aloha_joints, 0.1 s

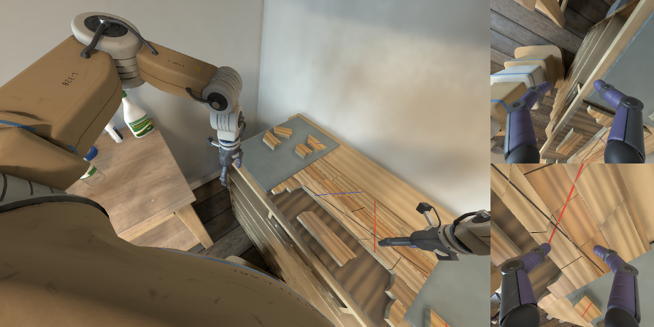R joints 96 50 -118 107 -59 -8 -148, 390 -325 74, 14 7 -99, 39 -92 -1, 69, tips 0 -43 146, 0 42 146. L joints 103 28 -114 106 -69 6 -13, 372 220 127, -1 0 -100, 100 0 -1, 68, tips 0 43 146, 0 -42 146. Torso joints 600. Base. Camera 86 32 603, 57 27 -78, 43 -90 0
[1.794, 0.486, -1.991, 1.858, -1.212, 0.099, -0.225, 0.54, 0.000, 0.043, 0.146, 0.000, -0.042, 0.146, 1.669, 0.869, -2.053, 1.869, -1.022, -0.143, -2.584, 0.54, 0.000, -0.043, 0.146, 0.000, 0.042, 0.146, 0.600, 0.000, 0.000, 0.000]

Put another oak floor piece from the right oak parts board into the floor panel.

[1.795, 0.485, -1.991, 1.857, -1.214, 0.101, -0.225, 0.54, 0.000, 0.043, 0.146, 0.000, -0.042, 0.146, 1.709, 1.017, -2.110, 1.826, -0.968, -0.147, -2.599, 0.54, 0.000, -0.044, 0.146, 0.000, 0.043, 0.146, 0.599, 0.000, 0.000, 0.000]
